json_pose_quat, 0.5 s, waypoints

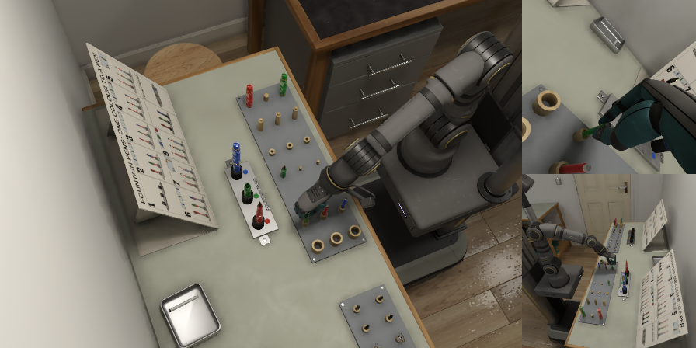R 457 86 922, 0 0 -100, 100 0 0, 0, tips 13 30 104, 14 46 105, 5 37 56. Base. Camera 776 476 2148, -19 -39 -90, -92 38 3
{"arm": {"position": [0.457, 0.086, 0.922], "rotation": [0.001, -0.706, -0.709, 0.001], "gripper": 0.000, "thumb": [0.013, 0.030, 0.104], "index": [0.014, 0.046, 0.105], "middle": [0.005, 0.037, 0.056]}, "base": [0.000, 0.000, 0.000]}

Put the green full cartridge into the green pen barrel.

{"arm": {"position": [0.456, 0.087, 0.948], "thumb": [0.013, 0.034, 0.103], "index": [0.014, 0.043, 0.104], "middle": [0.005, 0.037, 0.057]}}
